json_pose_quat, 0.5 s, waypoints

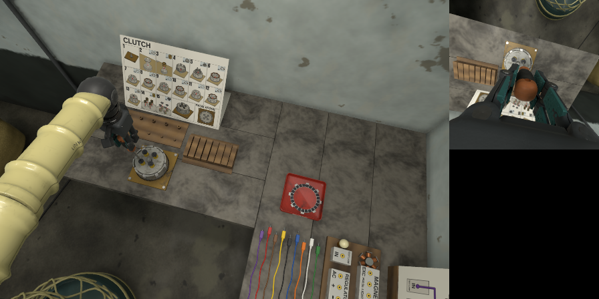R 768 -146 277, -2 2 -100, -11 99 2, 31. Base. Camera 543 -581 1071, 37 17 -91, 41 -91 0
{"arm": {"position": [0.768, -0.146, 0.277], "rotation": [0.009, 0.055, -0.998, -0.012], "gripper": 0.031}, "base": [0.000, 0.000, 0.000]}

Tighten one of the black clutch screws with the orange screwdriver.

{"arm": {"position": [0.768, -0.143, 0.276], "rotation": [0.015, 0.593, -0.805, -0.006], "gripper": 0.000}}
